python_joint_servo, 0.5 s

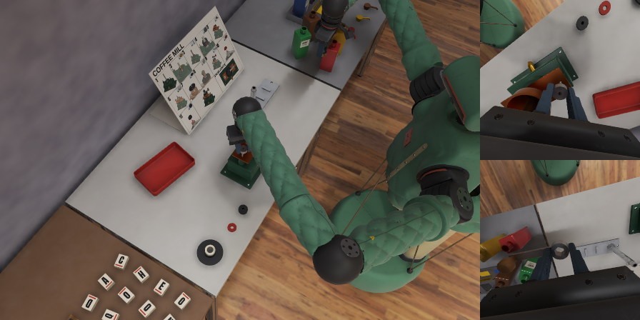R joints 116 67 -84 130 -62 106 -91, 509 -303 242, 0 0 -100, 38 93 0, 34. L joints 122 39 -110 105 113 -85 -7, 740 135 171, 0 0 -100, 92 39 0, 26. Torso joints 480. Camera 691 897 1384, 4 -51 -86, -99 -15 4
right.servo_j([2.031, 1.176, -1.465, 2.272, -1.085, 1.845, -1.583])
right.gripper.move(0.034)
left.servo_j([2.124, 0.677, -1.918, 1.825, 1.977, -1.481, -0.116])
left.gripper.move(0.026)
torso.move(0.480)

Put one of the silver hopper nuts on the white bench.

right.servo_j([2.032, 1.174, -1.465, 2.271, -1.085, 1.848, -1.582])
right.gripper.move(0.000)
left.servo_j([2.120, 0.694, -1.918, 1.816, 1.970, -1.490, -0.138])
left.gripper.move(0.000)
